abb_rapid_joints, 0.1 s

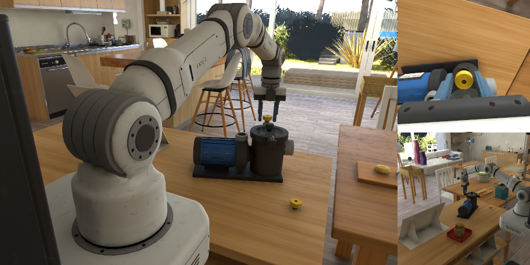R joints 4 64 48 0 68 -24, 791 -52 190, 0 0 -100, 35 -94 0, 42. Torso joints 585. Base. Camera -240 -296 528, 83 43 -36, 46 -89 1
MoveAbsJ [4.1,63.8,48.4,-0.1,67.8,-24.2], vmax, fine, tool0;
g_MoveTo 42.3;
Set_torso [585.1];
Set_base [0.0,0.0,0.0];

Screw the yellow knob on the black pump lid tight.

MoveAbsJ [4.0,63.8,48.3,0.0,67.8,-52.7], vmax, fine, tool0;
Set_base [0.2,0.0,0.0];
